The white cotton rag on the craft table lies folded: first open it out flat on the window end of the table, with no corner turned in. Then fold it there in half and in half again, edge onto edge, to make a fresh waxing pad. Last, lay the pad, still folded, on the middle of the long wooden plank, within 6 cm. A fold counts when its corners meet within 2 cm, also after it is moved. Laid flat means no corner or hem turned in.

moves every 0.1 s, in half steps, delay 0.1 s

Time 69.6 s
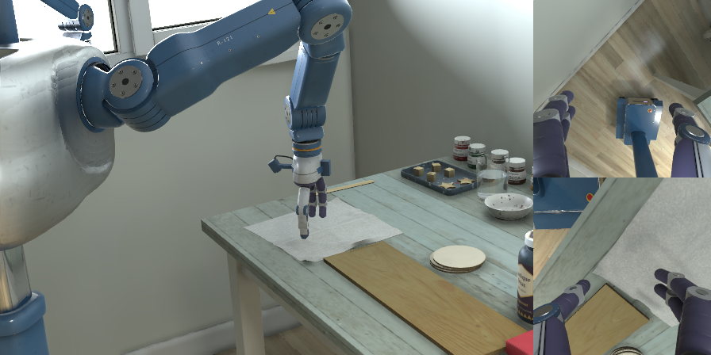C520 R509669652499600500529500596089t500446646i512552647m488553647e513551593 L378631758500600500595500469126t500575645i512426647m488426647e353537683

Rt500498500
R500496485500504500500t500495500i500506500m500505500
R504496489500520500500t500489500i500514500m500514500
R511498495498538501500t500489500i500512500
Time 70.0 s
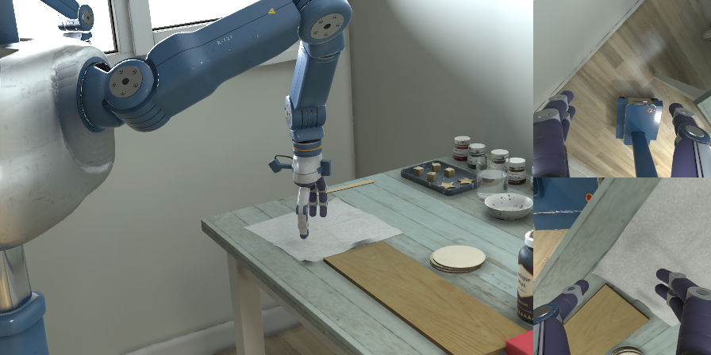C520 R509669653499600500532500595096t500443645i512556647m488556647e513550594 L378631758500600500595500469126t500575645i512426647m488426647e353537683

R516498502497554499500t500491500
R518498507499566498500t500495500
R521498508499572498500
R523500507500574500500
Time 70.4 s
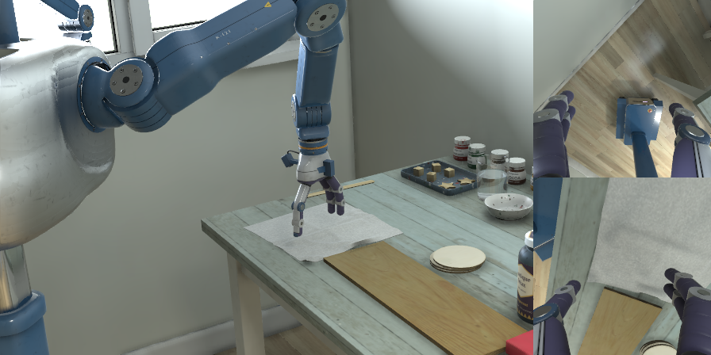C520 R513670656500600499563501578117t500433645i512566647m488567647e511548599 L378631758500600500595500469126t500575645i512426647m488426647e353537683

R523498507500574500500
R521498508499572498500
R520498511499574498500
R520500511499574498500
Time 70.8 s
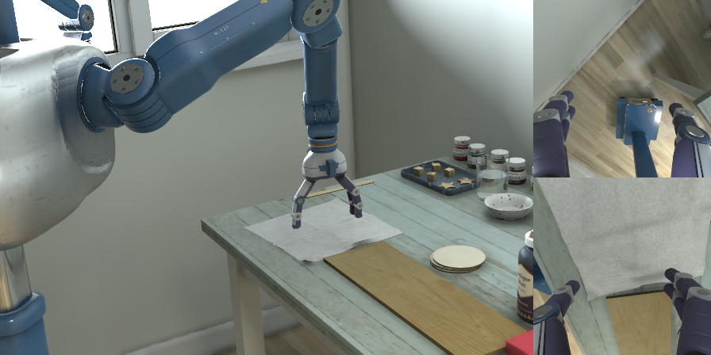C520 R518670660500600499594501534118t500432645i512566647m488567646e509548606 L378631758500600500595500469126t500575645i512426647m488426647e353537683

R522500510499574498500
R522498510500572500500
R522500510500572500500
R520502511499572498500
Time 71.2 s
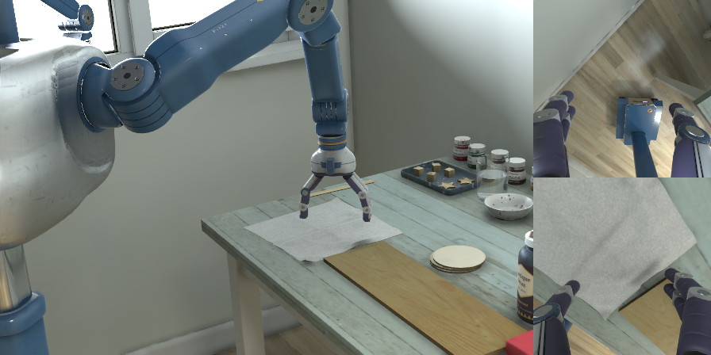C520 R523671665499600499598500479118t500432645i512566647m488567646e507548613 L378631758500600500595500469126t500575645i512426647m488426647e353537683

R517508510499572498500
R514514507499572498500
R508520503501568497500
R502524499501558497500
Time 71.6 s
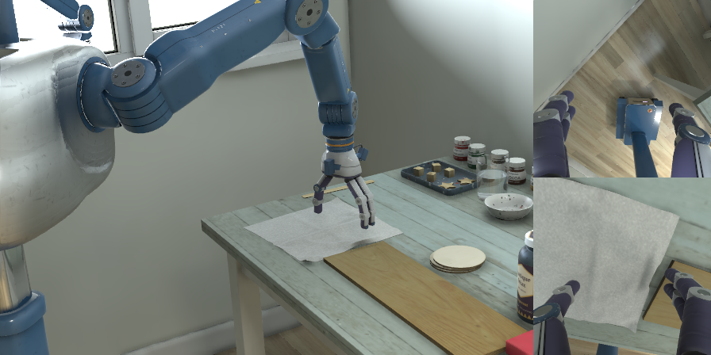C520 R527674670499600499568500427118t500432645i512566647m488567646e505551619 L378631758500600500595500469126t500575645i512426647m488426647e353537683

R497528497499536498500
R495530498
R497518497
hold
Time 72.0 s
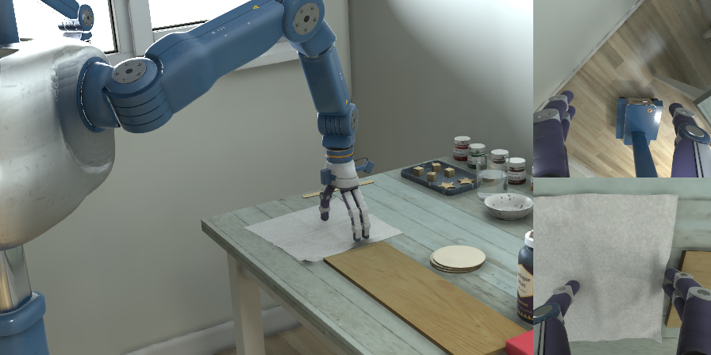C520 R526681672500600499551499414118t500432645i512566647m488567646e503556625 L378631758500600500595500469126t500575645i512426647m488426647e353537683

hold
hold
hold
R497502497
